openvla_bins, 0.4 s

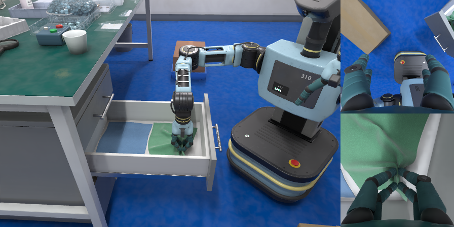R 49 132 989, 0 80 60, 100 3 -4, 0, tips 18 -7 132, 19 8 131, -19 8 132, -19 -7 132. L 405 -12 610, 1 80 60, -67 -44 60, 112, tips 19 66 131, 19 -66 131, -19 -66 131, -19 66 131. Camera 1059, 0 -80 -60

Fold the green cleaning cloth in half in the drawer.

128 124 127 128 128 128 0 128 128 128 128 128 128 128 128 128 128 128 128 128 128 128 128 128 128 255 128 128 128 128 128 128 128 128 128 128 128 128
